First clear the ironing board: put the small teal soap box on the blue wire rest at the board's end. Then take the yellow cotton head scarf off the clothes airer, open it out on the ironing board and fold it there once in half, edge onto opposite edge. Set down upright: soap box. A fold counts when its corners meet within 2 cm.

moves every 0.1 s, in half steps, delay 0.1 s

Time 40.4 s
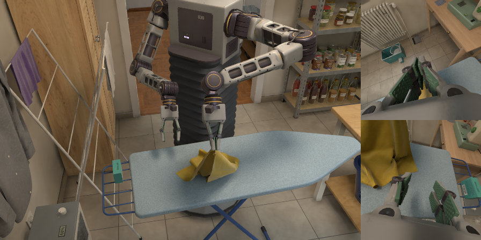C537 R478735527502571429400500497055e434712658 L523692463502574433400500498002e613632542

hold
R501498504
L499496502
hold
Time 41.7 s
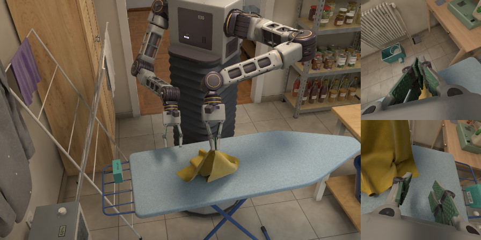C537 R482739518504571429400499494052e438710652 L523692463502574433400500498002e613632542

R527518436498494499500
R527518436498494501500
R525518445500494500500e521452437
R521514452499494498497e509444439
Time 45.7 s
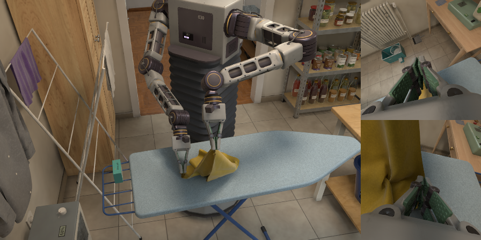C537 R492753495505569428400500494002e453696629 L524691462502575433400500497002e613632542

R507428531489500491500 L510474505498496501500
R516426539487500491500 L516474506500496500500
R528424546486500494500e479526533 L523472506
R539424553484500496500 L527472507e515492510
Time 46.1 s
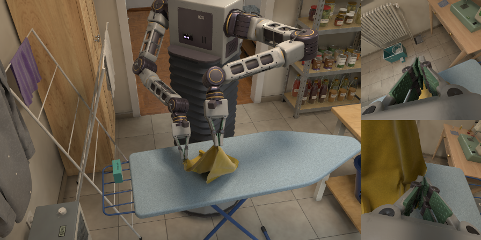C537 R494738502509562422400506494002e444700636 L526686463504574433400500494002e615632543

R547424559482500497500 L531474507
R547422561482498497500 L531472505
R547424561485498498500 L531472507
R547422561485500500500 L531472507
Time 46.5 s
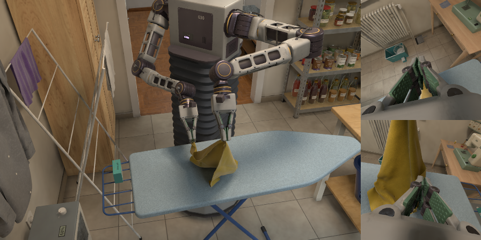C537 R504722515511552415401507492002e440706644 L533681464504574433400500494002e621631546

R549422561486500502500e513514515 L531472507
R549424559486498502500e515512508 L531474507
R551424558487496504500e511506501 L531472507
R549424559489496505500e513502494 L531474507
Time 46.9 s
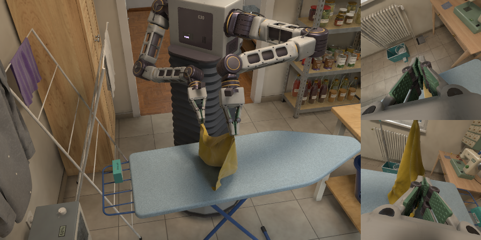C537 R515706527511543410401505490002e441709648 L540676465504575433400500494002e627633550

R548422557493496504500 L531470507
R552420557495494504500 L536472508
R555422552497492503500 L540470509
R560422547501492502500e535486464 L545470510
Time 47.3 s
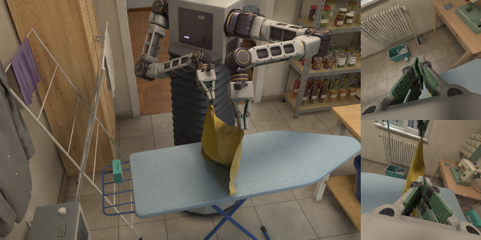C537 R526689539513539409401501486002e444709646 L548670466503575433400500494002e632635554

R561424544502492501500e544482460 L547468511
R561424544504490501500e546478457 L550470512
R559424543506488500500e548474457 L547470511
R551430539508488500500e549474462 L541474511499498498500
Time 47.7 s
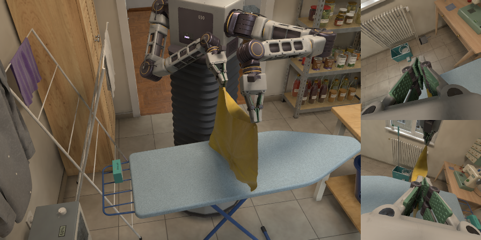C537 R540673548519541411402501479002e452705638 L559664467503575433400499495002e638638560

R530454531510490497500 L521488506
R502484520512494497500 L496508501
R467520501513498496500 L463536496
R441550490513500496500 L439556491500498500500
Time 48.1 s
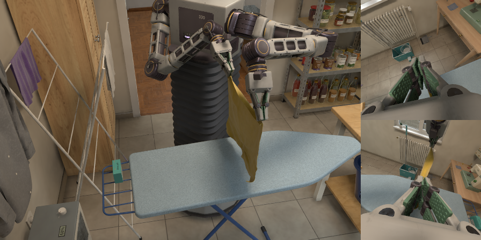C537 R544666553525548416404504474002e459702633 L562664468504574433400500494002e641640563

R426566484515504495500 L428568488
R425568485516506497500e464526540 L426568489
R427570486516508499500e470524540 L426570491
R431570487515510500500e469518536 L429568492498498501500
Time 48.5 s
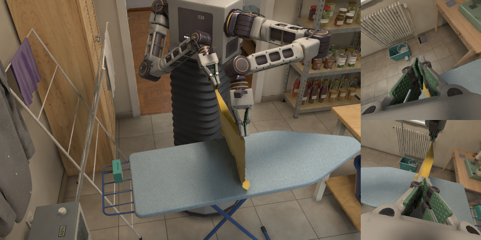C537 R528681549524557421403510478002e450707641 L546680464505575434400501493002e632636554

R429570486513512500500e468516534 L429568492
R426568484511514501500e470514534 L428568490e426490453
R425568485509516502500e474512533 L426568489501500502500
R425570487509518503500e478510532 L424568489
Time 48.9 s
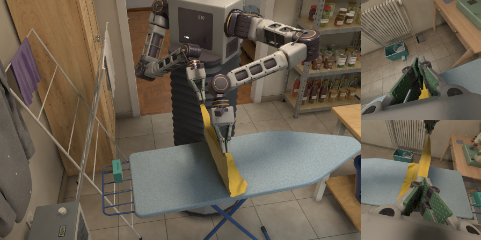C537 R513697546516564425401511488002e443711650 L530696461506574433400501491002e617633544

R427570486509518503500e481508527 L426568491500498500500
R429566486507518504500e482506524 L428566490
R428566488507516504500e484506524 L426566491
R428568488506516505500 L426566491499500502500
